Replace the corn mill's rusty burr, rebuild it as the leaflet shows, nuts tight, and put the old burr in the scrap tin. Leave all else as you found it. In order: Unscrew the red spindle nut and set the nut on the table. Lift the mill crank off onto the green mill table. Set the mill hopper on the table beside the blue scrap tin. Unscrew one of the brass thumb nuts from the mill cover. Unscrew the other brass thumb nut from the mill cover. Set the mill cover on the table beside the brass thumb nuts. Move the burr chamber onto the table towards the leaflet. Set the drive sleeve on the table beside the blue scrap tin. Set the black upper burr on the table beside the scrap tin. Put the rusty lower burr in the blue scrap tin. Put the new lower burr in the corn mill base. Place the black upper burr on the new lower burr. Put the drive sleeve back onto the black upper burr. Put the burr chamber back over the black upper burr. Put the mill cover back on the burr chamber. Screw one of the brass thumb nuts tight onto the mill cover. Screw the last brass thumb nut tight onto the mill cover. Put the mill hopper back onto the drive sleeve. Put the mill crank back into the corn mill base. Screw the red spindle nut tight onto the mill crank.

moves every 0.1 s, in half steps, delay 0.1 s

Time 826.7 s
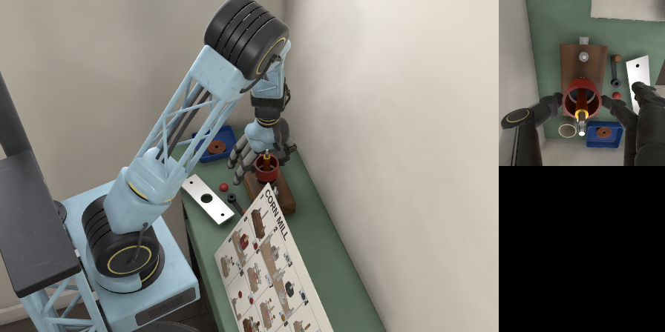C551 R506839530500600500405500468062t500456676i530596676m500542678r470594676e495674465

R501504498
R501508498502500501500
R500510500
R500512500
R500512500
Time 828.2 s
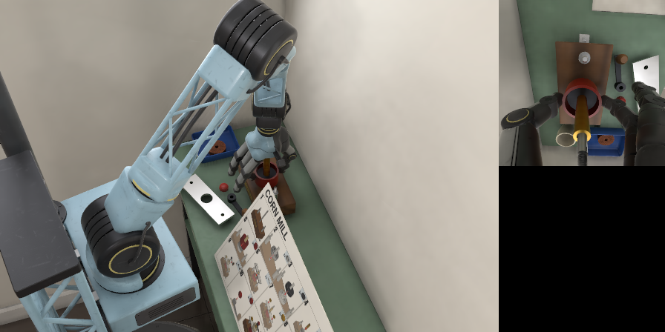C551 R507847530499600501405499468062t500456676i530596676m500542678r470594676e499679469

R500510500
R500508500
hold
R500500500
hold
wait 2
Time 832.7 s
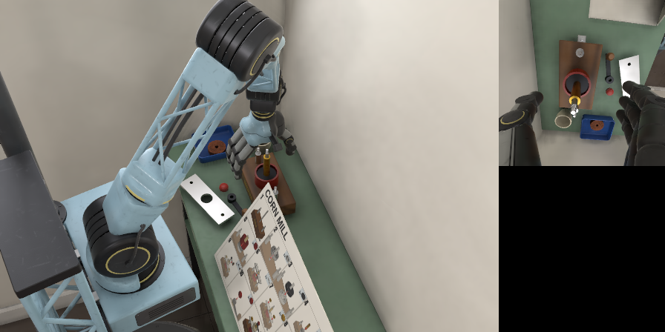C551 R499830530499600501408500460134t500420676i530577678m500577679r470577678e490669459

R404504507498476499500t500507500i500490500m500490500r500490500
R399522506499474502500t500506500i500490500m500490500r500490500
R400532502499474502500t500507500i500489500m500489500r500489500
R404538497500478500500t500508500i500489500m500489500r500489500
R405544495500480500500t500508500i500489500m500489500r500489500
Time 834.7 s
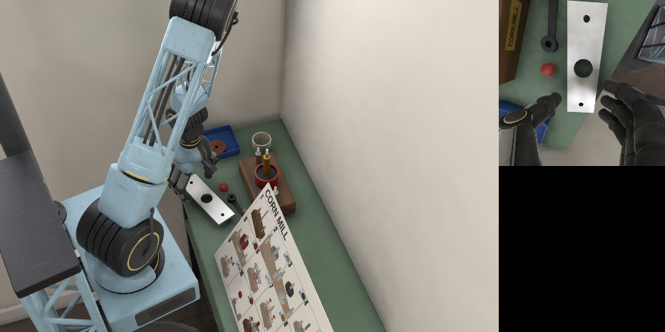C551 R455860529500600500424500435070t500452676i530545678m500545678r470545678e475680497

R500520497500500500500
hold
hold
hold
Rt500504500i500496500m500496500r500496500
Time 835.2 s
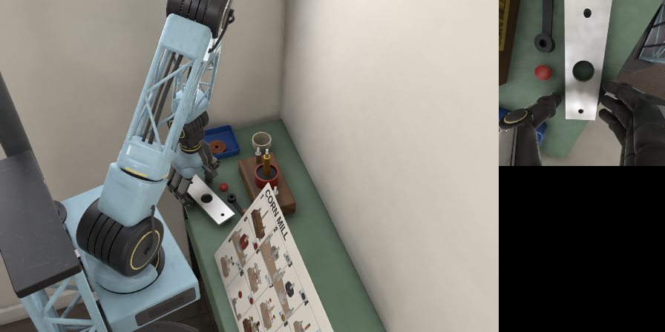C551 R455864529500600500424500435070t500452676i530545678m500545678r470545678e473683502

Rt500505500i500495500m500495500r500495500
Rt500505500i500495500m500495500r500495500
Rt500505500i500495500m500495500r500495500
Rt500505500i500495500m500495500r500495500
Rt500505500i500495500m500495500r500495500
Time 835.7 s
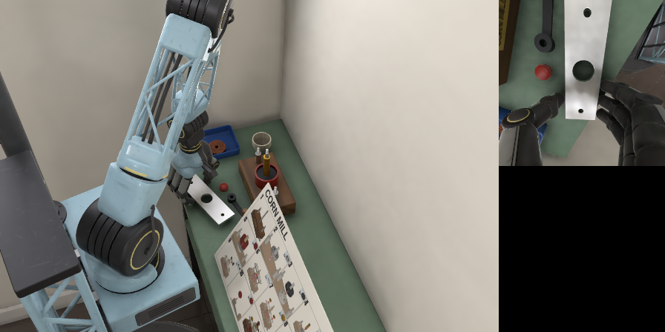C551 R455864529500600500424500435057t500458676i530538678m500539678r470539678e473683502

Rt500505500i500499500m500495500r500495500
Rt500508498i500496499m500496499
Rt500522494i500488498m500489498r500490498
Rt500536487i500481495m500482495r500482495
Rt500538486i500479495m500480495r500480495
Rt500538486i500478494m500478494r500478494
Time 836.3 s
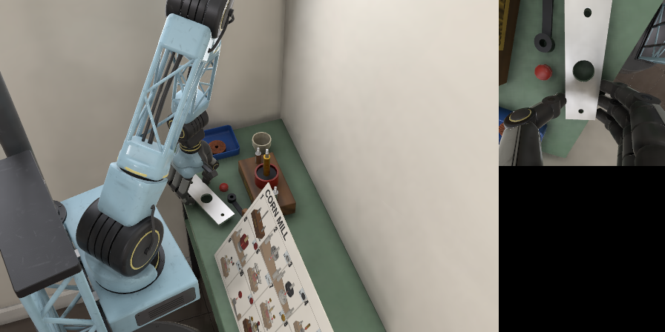C551 R455864529500600500424500435051t500462675i530537678m500536678r470536678e473683502

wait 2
R502474501500502500500
R506448502500504500500
R520422502500508500500e521452416
R534410505500512500500e504444409
R549406511500516500500e491442407
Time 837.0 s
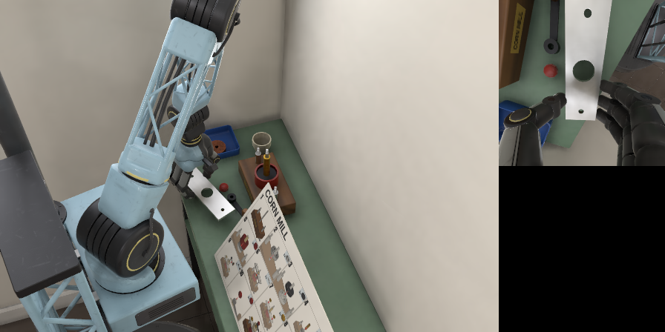C551 R457855530500600500422500438051t500462675i530537678m500536678r470536678e476678492

R562408513500518500500e482448415
R571412517499520502500e489460423
R576416521499520502500e499470430
R584424524500520500500e505482442
R588428525498520499500
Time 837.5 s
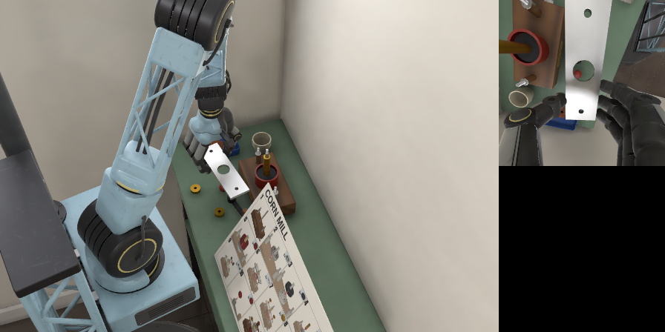C551 R472832533500600500413500451051t500462675i530537678m500536678r470536678e473665471

R589436527498520499500
R592442530498518499500
R588462529500514500500
R577484526500510500500
R550524519
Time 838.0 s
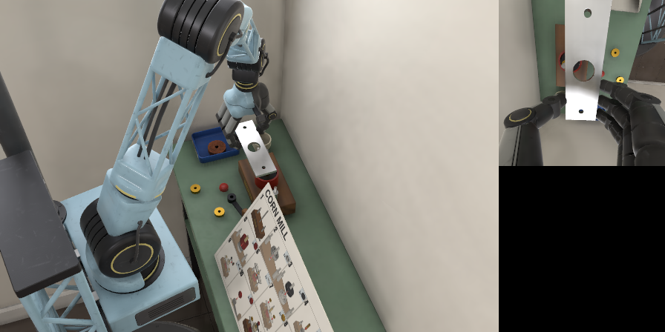C551 R495816540499600500406500466051t500462675i530537678m500536678r470536678e477664462

R526560509
R506584502
R500588500
R496574499
R498552499
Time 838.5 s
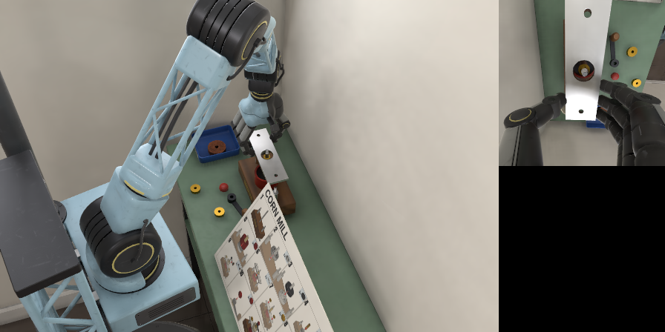C551 R502831543499600500405499468051t500462675i530537678m500536678r470536678e488672471

R498526499
R498508499
hold
hold
R501500498498500499500
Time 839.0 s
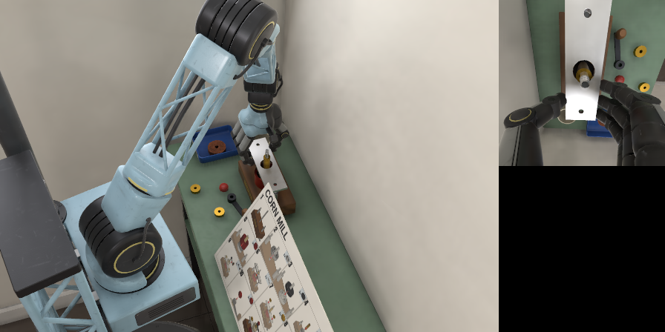C551 R502838543500600500405500468051t500462675i530537678m500536678r470536678e490676475

R501502498496500499500
R501504498496500499500
R501508498
R500508497
R498508499
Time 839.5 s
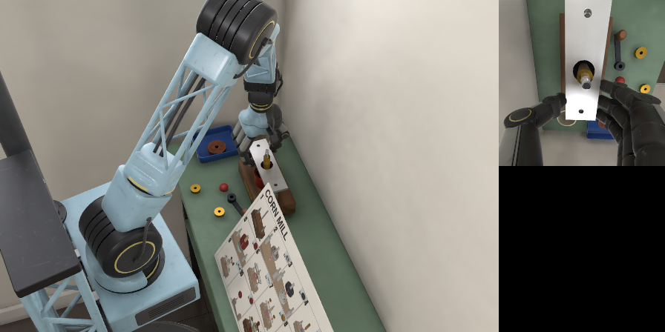C551 R502840543500600498405499467051t500462675i530537678m500536678r470536678e491677477

R500508500498500499500
R500508500
R499508502
R500508500
R500508500
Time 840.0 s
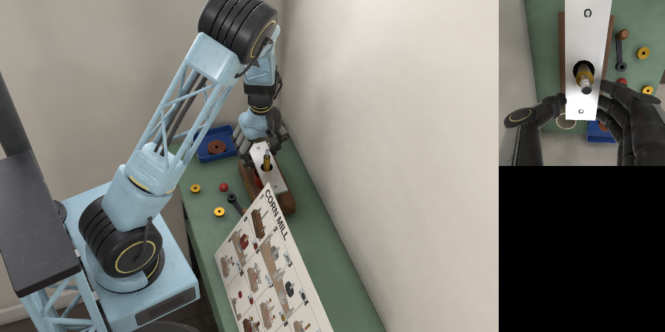C551 R502842543500600498405500468051t500462675i530537678m500536678r470536678e491678479

R501508498
R501508498
R500510500
R500508500
hold
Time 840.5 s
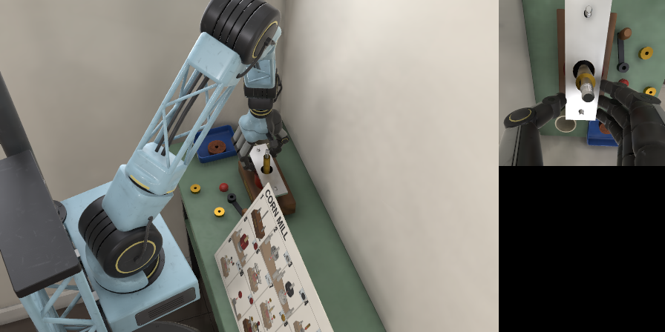C551 R502845543500600498405500467051t500462675i530537678m500536678r470536678e492679480

R498498499
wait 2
R500500500t500523494i500486497m500487497r500487497
Rt500504500i500498500m500498500r500498500
Rt500499500i500501500m500501500r500501500
hold
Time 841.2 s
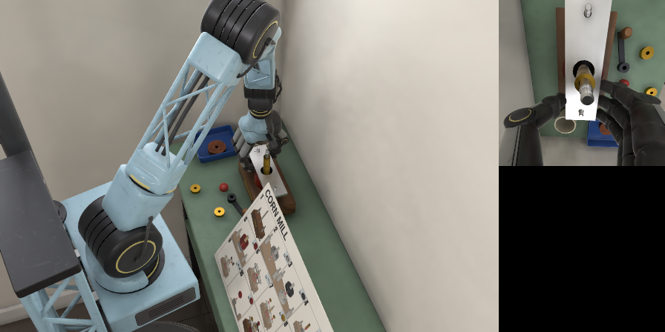C551 R502845543500600498405500467054t500460676i530538678m500538678r470537678e492680481

Rt500500499i500501500m500501500r500501500
Rt500500499
Rt500497500i500504500m500504500r500504500
Rt500492500i500508500m500508500r500508500
Ri500507500m500507500
Rt500495501i500504500m500504500r500504500
Rt500499501i500501500
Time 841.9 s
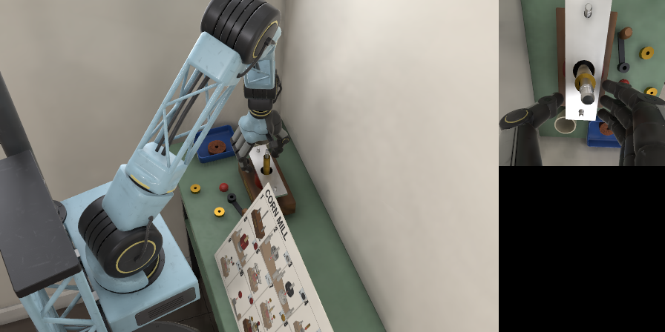C551 R502845543500600498405500468068t500454675i530545678m500545678r470544678e492680481

hold
R500494500
R500480500
R500466500
R501462498
R501470498
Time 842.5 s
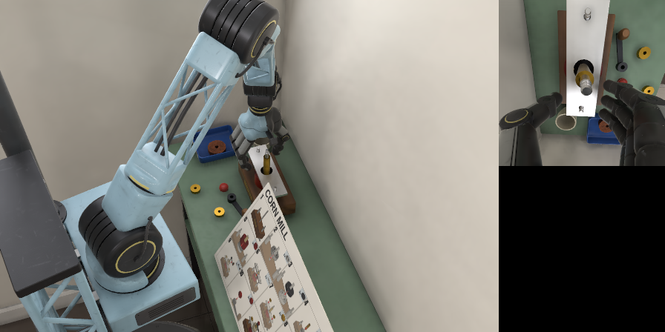C551 R502840543501600498405500468070t500453676i530546678m500546678r470545678e490677477

R500484500
hold
hold
hold
Rt500498500i500502500m500501500r500502501
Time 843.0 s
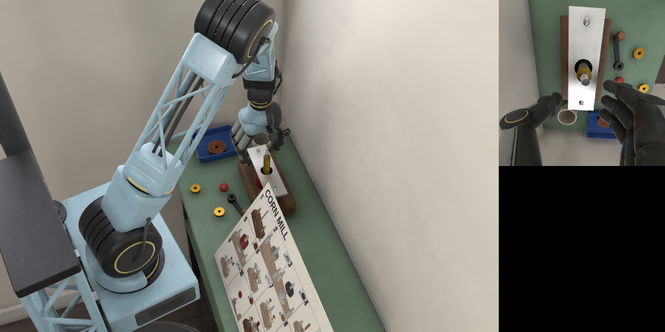C551 R502838543500600498405500467070t500453676i530546678m500546678r470545678e490676476

Rt500489503i500517502m500510502r500517502
Rt500473504i500541500m500526503r500541500
Rt500465502i500566484m500537501r500561488
Rt500470498i500554482m500533497r500558478
Rt500482497i500529486r500537479
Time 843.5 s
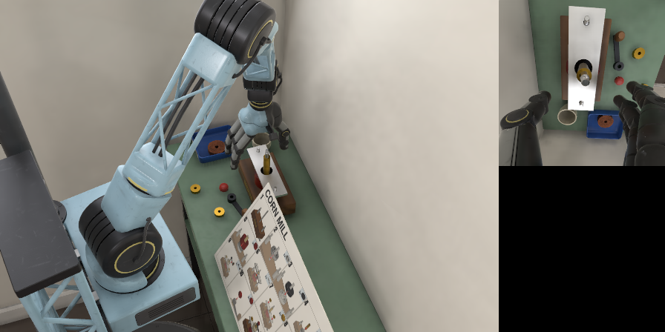C551 R502838543500600498405500467130t500424680i530600673m500577681r470598675e490676476

Rt500487496i500514490r500517487
Ri500509492r500507494
Rt500495498
R500492500t500501499m500497500
R498470499t500505499m500493500
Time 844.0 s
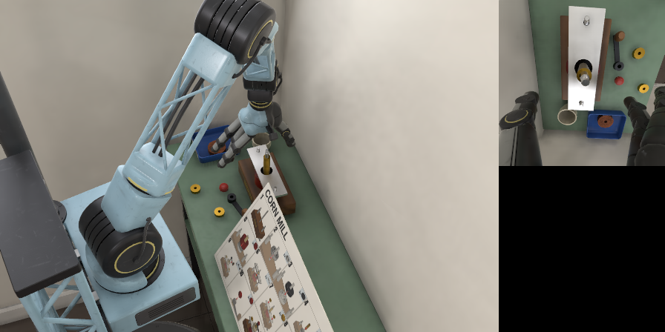C551 R502837543500600498405500467152t500409676i530624657m500589678r470625657e490676476

R498442496t500508500m500490500
R494416491t500510500m500490500
R489402485t500511500m500490500
R479400475502496501500t500509500m500490500
R467406464500494503500t500507500m500490500
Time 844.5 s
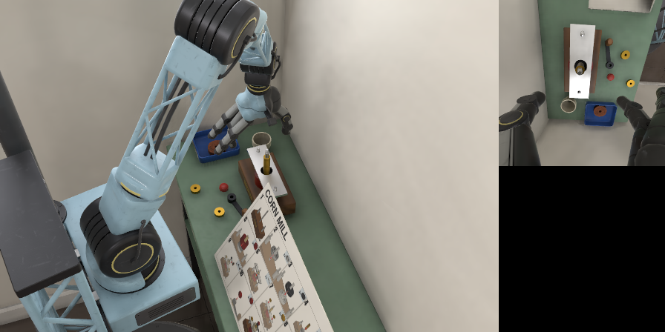C551 R500817540501600499406500467126t500423676i530625657m500572678r470625657e479665462

R458416449499492502500t500506500m500489500e415450433
R449436438499492502500t500506499m500489500
R438462428500492500500t500507499m500489500
R435496423500490500500t500508500m500489500
R437530427499490502500t500509500m500489500
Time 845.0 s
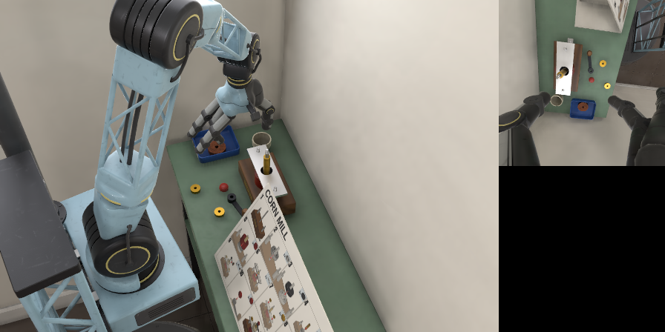C551 R486804524501600499408501460100t500433676i530625657m500556678r470625657e456654447

R444558435499490502500t500509500m500488500
R457580447500490503500t500509500m500488500
R468594459500490503500t500509500m500488500
R475602470499490502500t500509500m500489500
R481602479500492500500t500509500m500489500
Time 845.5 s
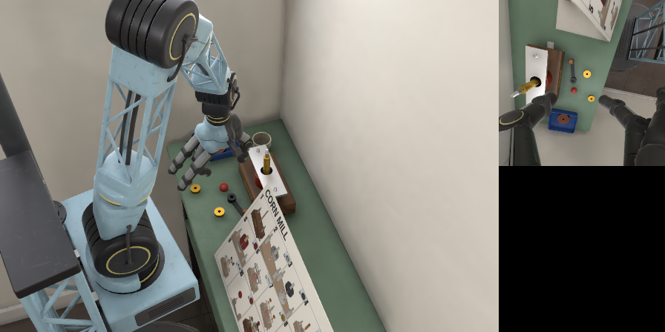C551 R476821512500600499412500453073t500444676i530625657m500540678r470625657e459655449

R485598487500492500500t500510500m500495500e576542575
R490592490502492501500t500511500m500495500e574550578
R496588492t500512500m500496500e561550579
R495578496501496498500t500512500m500497500e538548580
R497560500t500512500e514538572
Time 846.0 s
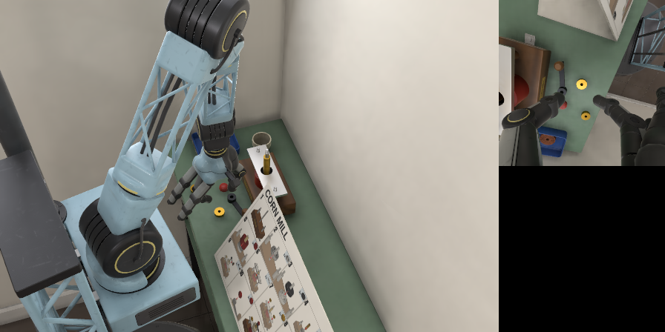C551 R473846508499600500415499447048t500458676i530625657m500530678r470625657e478666468

R500542500501498498500t500508498i500498502m500486496r500498502e493524561
R501522498t500501500i500500501m500499500r500500501e487510538
Rt500502500m500503501e489504515
hold
Rr500500499
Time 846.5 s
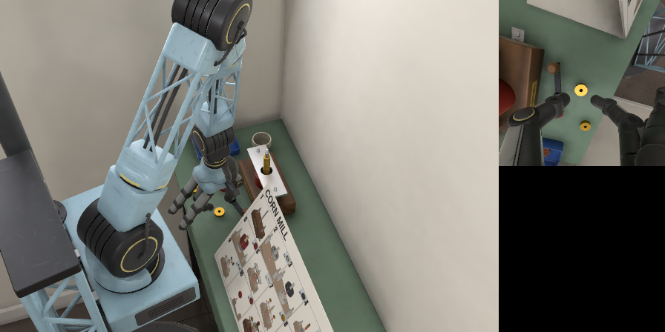C551 R473854508500600500416500446038t500467676i530625657m500528678r470623658e479672481

Rm500501500r500502498
Rt500501500r500504497
R500508500r500503497
R502522501r500502498
R502532504
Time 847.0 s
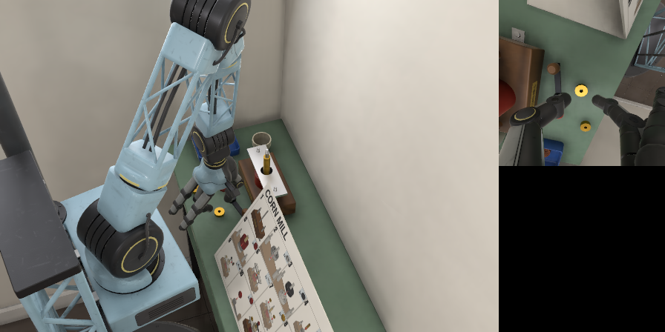C551 R473855508500600500416500446037t500468676i530624657m500529678r470624657e479673481

R500530503
R500528500
R500526500500500500500
R498524499
R500520500
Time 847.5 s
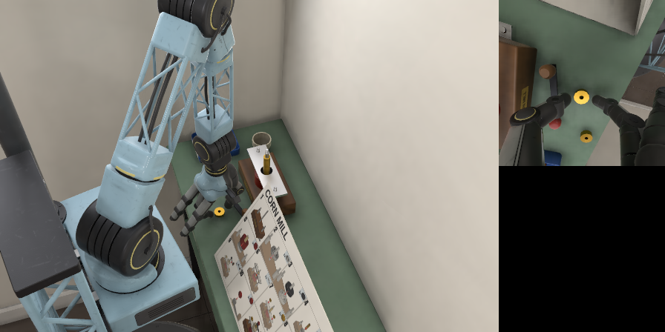C551 R473863509499600500416500446037t500469676i530624657m500529678r470625657e469679499

R500512500
R502506501
hold
hold
Rt500502500m500498500
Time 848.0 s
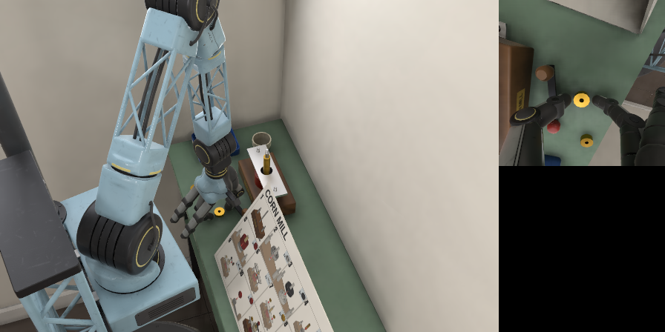C551 R473865509500600500416500446037t500469676i530624657m500529678r470625657e464680503

Rt500504500m500496500
hold
Rt500504500m500496500
Rt500504500m500496500
Rt500505500m500496500
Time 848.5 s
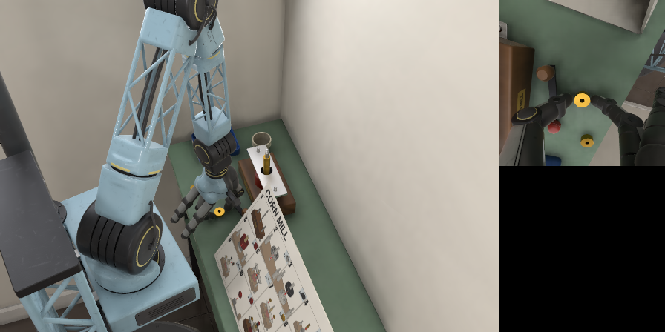C551 R473865509500600500416500446031t500471676i530624657m500526678r470625657e463680503

Rm500496500
Rt500505500m500501500
Rt500504499i500499501m500494498r500499501
Rt500509497i500495504m500485495r500493506
Rt500514495i500493506m500477492
Ri500493506m500480492r500492506
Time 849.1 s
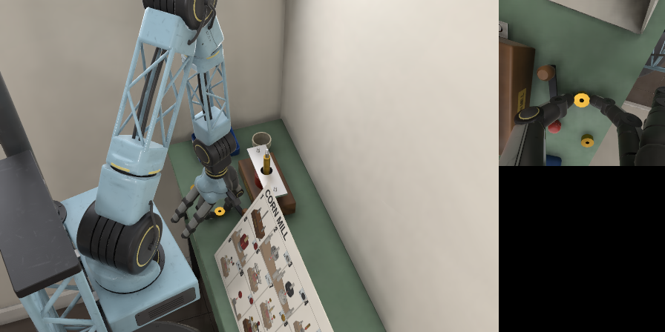C551 R473865509500600501416501446024t500474676i530621660m500522677r470621660e463680504

Rt500515495i500492506m500479492r500492506
Rt500514495i500492506r500492506
Ri500492506r500492505
Ri500492505r500492505
Ri500495503r500492505
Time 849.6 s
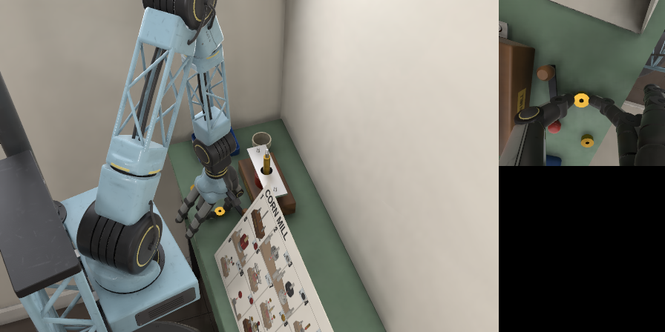C551 R473865509500600501416501446023t500475675i530611668m500522677r470610668e463680504

R498498499r500492505
R497490498i500496502r500492504
R501480498
R501476498i500495503
R503474500500502500500i500495502r500496501e561482436
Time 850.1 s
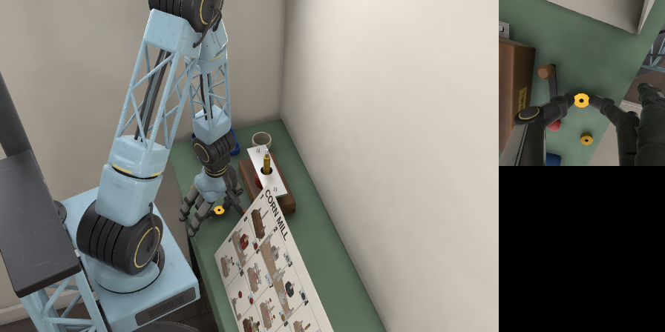C551 R473863509500600500416500446023t500475675i530603673m500522677r470598675e468678499

R504470501500504500500e549482436
R507466500500506500500e541480433
R512462501500506503500i500496502e531478433
R512460501500506503500e519478437
R510460503500506500500e511476441
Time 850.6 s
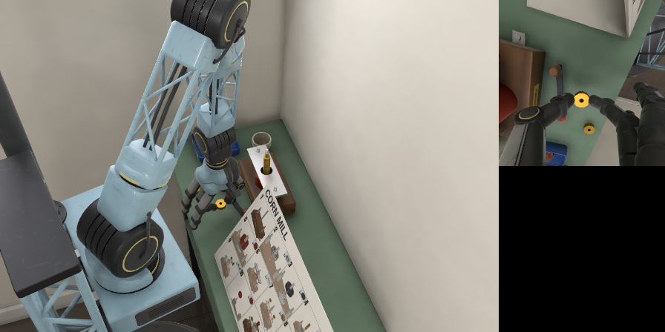C551 R475853509500600500414500450023t500475675i530597676m500522677r470594676e480672479

R522450504500508500500e502472432
R538436505500512500500e491466424
R551428508500516500500e481464424
R563428509500518500500e478468432
R576432511500520503500e485476439
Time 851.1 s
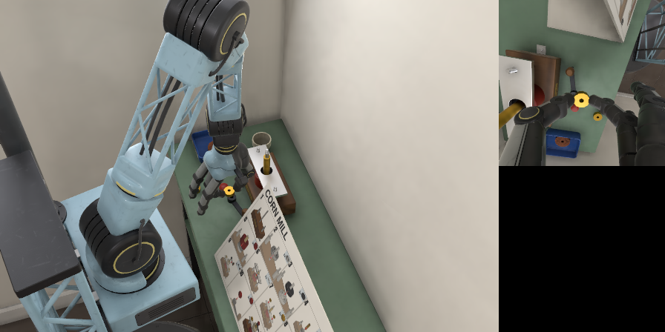C551 R484838510501600500409501459023t500475675i530595677m500522677r470594676e476663461

R587440509500520503500e498486449
R594454506500518500500e511496461
R595472505500516500500e525506476
R584498504500514500500e538516495
R562528500500512500500
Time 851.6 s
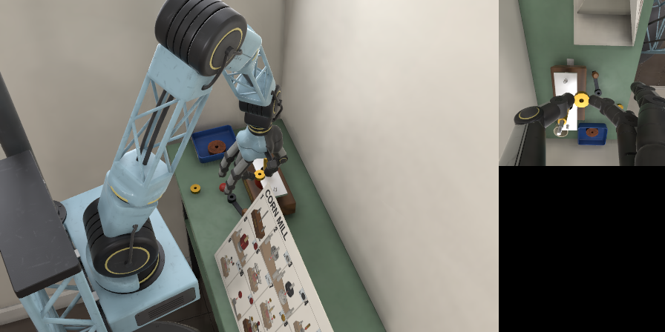C551 R504826512499600500404500473023t500475675i530595677m500522677r470594676e478662452

R536544501500508497500
R514544501
R503530500
R498514499
hold
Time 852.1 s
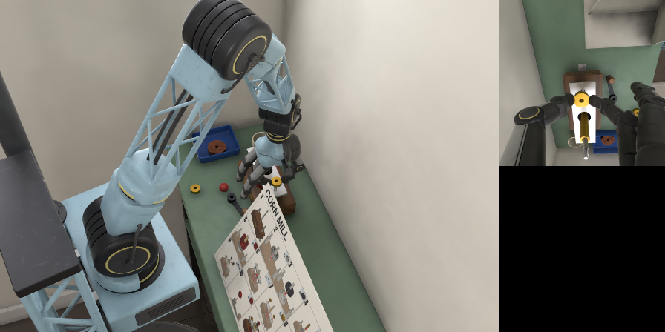C551 R513835512500600500402500478023t500475675i530595677m500522677r470594676e488668457

R498498499500500500500
hold
R500500500
R500500500
R498502496
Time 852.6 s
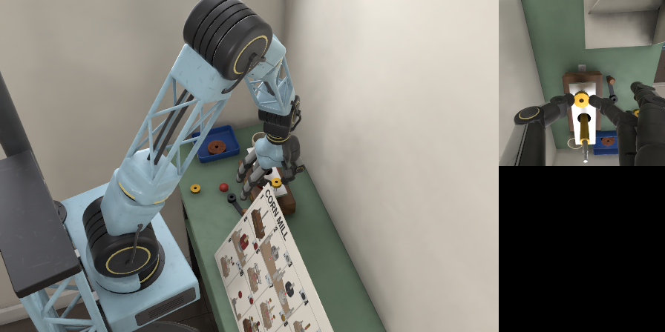C551 R513835512500600500402500478023t500475675i530595677m500522677r470594676e488668457

R498504496503500500500
R498508496
R498510499
R500512500
R500510500
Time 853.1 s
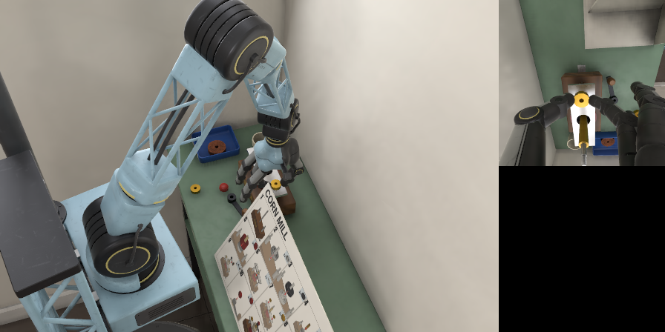C551 R512837512500600501402500478023t500475675i530595677m500522677r470594676e488668457

R500510500
R500510500
hold
hold
hold
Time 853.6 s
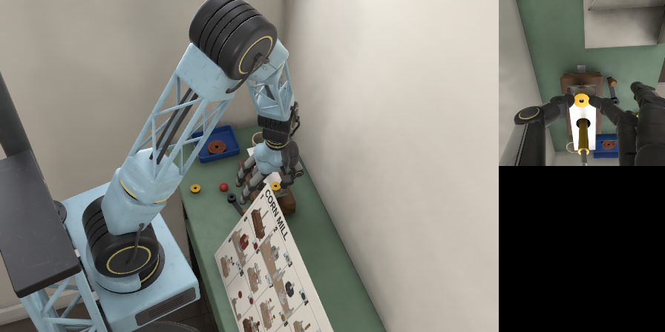C551 R512839512500600501402500478023t500475675i530595677m500522677r470594676e490669459

hold
R500500500500532500500
R500500500500562500500
R500502500500576500500
R500502500499572502500t500511497m500484495
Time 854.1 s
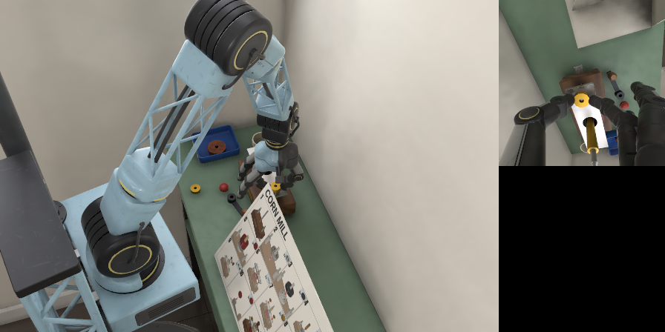C551 R512839512500600501401500513023t500475675i530595677m500522677r470594676e486668462

R499500502499548502500t500504499m500495499
R493500503t500499500m500501500
R486500505
R481498506t500500499
R477498508t500501499m500502500
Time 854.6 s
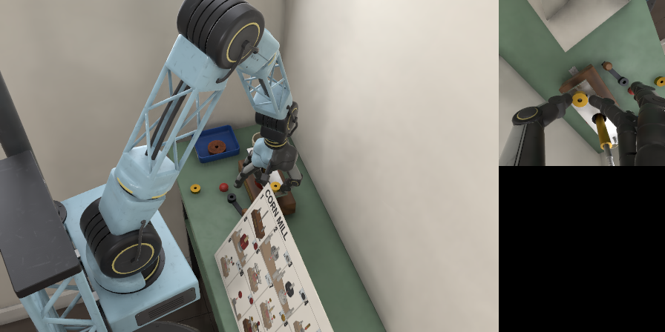C551 R511839512500600501406500534029t500470676i530595677m500522677r470594676e484668465

R470498508t500502499i500504498m500504500r500504498
R453500493t500501498i500512493m500508500r500512494
R437500481t500502498i500517491m500510500r500516491
R428502490t500503498i500516490m500512501r500520488
R437502516t500504498i500516489m500512501
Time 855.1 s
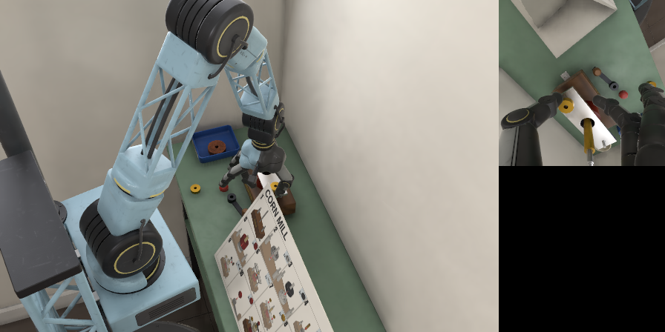C551 R500839510501600500406500535056t500454676i530611668m500533678r470610667e477665465

R466502540t500502498i500513490m500509500r500510493
R496500546r500508494
R528500543t500498500i500504496r500506495
R550500536t500497501i500502498m500501500r500504497
R561502515t500494502i500502498
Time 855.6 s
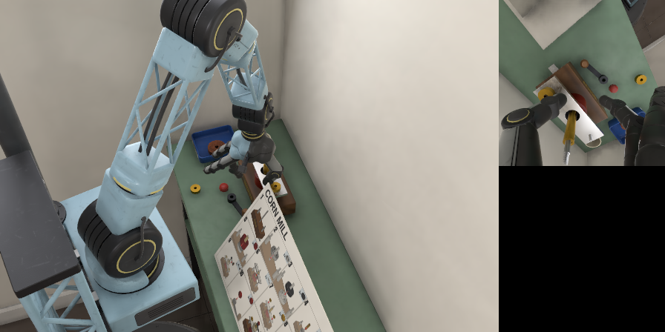C551 R498839519500600500406500534057t500462674i530622659m500542678r470623658e477667470

R560502489t500489502i500504496
R533502462t500488502
R505502449t500489502
R471500452i500504496
R448500462
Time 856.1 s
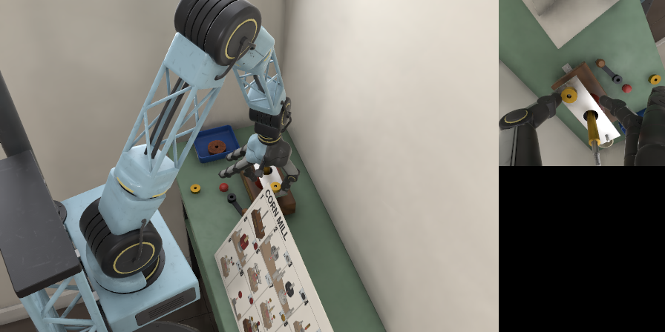C551 R507839514500600501406500533069t500450676i530622660m500542678r470624657e483668466

R439500485t500502500
R444500509t500507500
R467500535t500510499
R495500551t500512499
R530500554t500509499e515516523
